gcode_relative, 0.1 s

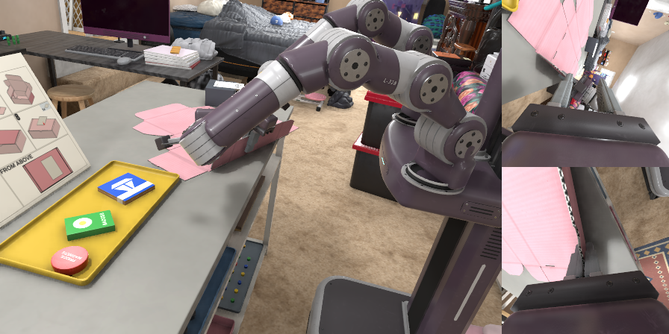R 520 47 835, 25 -10 -96, -89 37 -27, 7. L 560 241 956, 28 -92 -26, 15 -23 96, 46. Base. Camera 287 980 1283, 20 -86 -47, -96 -27 10

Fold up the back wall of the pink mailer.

T1 G91 G1 X-1.1 Y-0.9 Z5.2 A1.1 B-0.6 C0.0 S0.3
